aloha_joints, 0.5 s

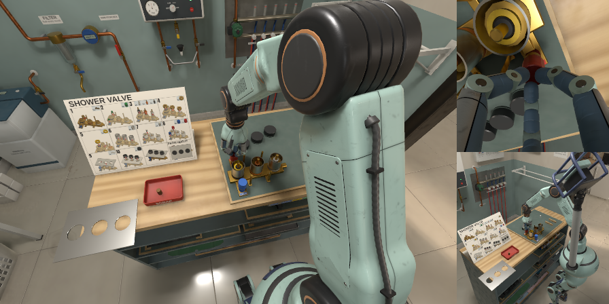R joints -4 24 104 -1 44 -24, 471 31 96, 0 -1 -100, 87 49 0, 8, tips 0 -13 146, 10 6 146, -11 4 146. Torso joints 285. Base. Head -17 52. Camera 42 187 669, 59 -18 -78, -30 -96 0
[-0.070, 0.426, 1.824, -0.024, 0.766, -0.425, 0.06, 0.000, -0.013, 0.146, 0.010, 0.006, 0.146, -0.011, 0.004, 0.146, 0.285, 0.000, 0.000, 0.000, -0.299, 0.901]

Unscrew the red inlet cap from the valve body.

[-0.073, 0.437, 1.822, -0.020, 0.763, -0.626, 0.09, 0.000, -0.012, 0.146, 0.015, 0.008, 0.149, -0.010, 0.012, 0.148, 0.284, 0.000, 0.000, 0.000, -0.299, 0.901]
